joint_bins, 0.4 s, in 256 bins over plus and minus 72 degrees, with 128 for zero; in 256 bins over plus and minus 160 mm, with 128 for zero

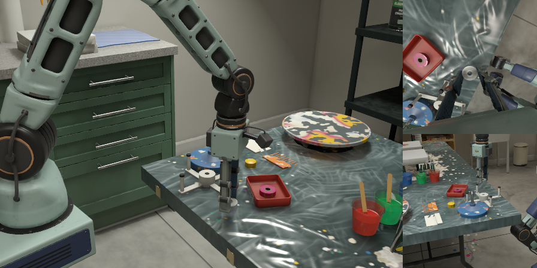R joints 39 22 19 119 -11 40 -130, 412 -158 56, 0 0 -100, -89 -46 0, 41. Torso joints 230. Camera -219 -735 592, 63 67 -40, 73 -68 1

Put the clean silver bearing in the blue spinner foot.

125 126 129 125 129 133 131 58 128
